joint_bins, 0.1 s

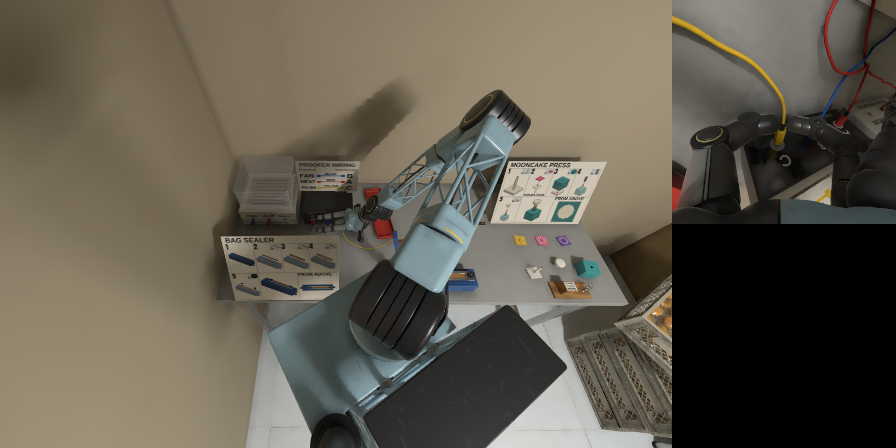R joints 67 76 29 118 -24 -11 -100, 545 -200 37, 43 31 -85, 32 83 47, 8, tips 0 -17 158, 30 125 156, 0 14 160, -30 123 159. Torso joints 806. Base. Head -32 57. Camera 0 166 1094, 46 -28 -84, -52 -85 0

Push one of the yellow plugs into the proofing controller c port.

128 128 128 128 128 128 128 6 128 127 128 128 128 128 128 127 128 128 128 128 128 128 128 128 128 128
